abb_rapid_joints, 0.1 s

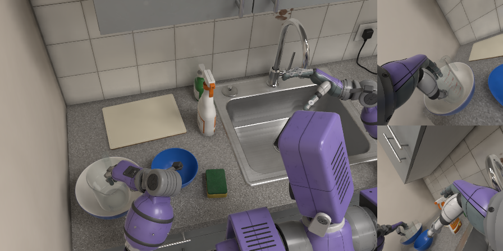R joints 94 47 -20 111 -73 49 -132, 492 -74 296, -17 96 -24, 89 25 38, 96, tips 15 -12 123, 21 106 124, 4 106 125, -13 107 122. L joints 33 72 50 133 -131 113 -131, 384 482 150, 22 22 -95, -69 -66 -31, 39, tips 15 -19 124, 21 -74 126, 4 -74 125, -12 -75 122. Torso joints 306. Camera -269 437 1131, 64 -14 -76, -23 -97 0
T_ROB_R: MoveAbsJ [93.6,46.7,-20.4,111.5,-72.9,49.3,-132.1], vmax, fine, tool0;
T_ROB_R: g_MoveTo 96.0;
T_ROB_R: Set_thumb [14.9,-11.9,123.1];
T_ROB_R: Set_index [21.1,105.6,124.2];
T_ROB_R: Set_middle [3.9,106.2,125.3];
T_ROB_R: Set_ring [-12.6,106.7,121.6];
T_ROB_L: MoveAbsJ [32.5,72.0,49.6,133.4,-131.2,113.3,-131.5], vmax, fine, tool0;
T_ROB_L: g_MoveTo 39.4;
T_ROB_L: Set_thumb [14.7,-19.5,124.4];
T_ROB_L: Set_index [21.0,-73.8,125.6];
T_ROB_L: Set_middle [4.0,-73.9,125.2];
T_ROB_L: Set_ring [-12.5,-75.0,121.7];
Set_torso [305.9];

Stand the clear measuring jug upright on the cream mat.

T_ROB_R: MoveAbsJ [93.8,46.7,-20.4,111.4,-72.9,49.4,-132.0], vmax, fine, tool0;
T_ROB_L: MoveAbsJ [29.7,71.8,51.5,133.8,-131.2,112.4,-131.0], vmax, fine, tool0;
T_ROB_L: g_MoveTo 39.3;
T_ROB_L: Set_thumb [14.7,-19.5,124.8];
T_ROB_L: Set_index [21.0,-74.0,125.6];
T_ROB_L: Set_middle [4.0,-74.1,125.3];
T_ROB_L: Set_ring [-12.5,-74.2,121.7];
Set_torso [304.6];
